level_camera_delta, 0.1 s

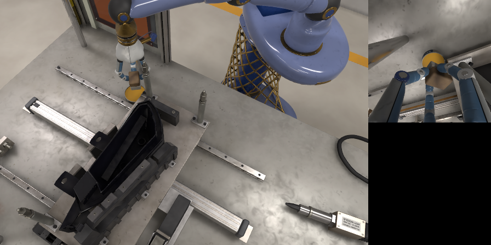R -159 758 597, -1 100 -7, 15 -6 -99, 26, tips 0 -10 146, 23 13 147, -23 13 147. Camera 1669, 2 88 47, 100 -2 0

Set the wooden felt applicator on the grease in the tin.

R493516497497497501485t500504498i486496495m514496494
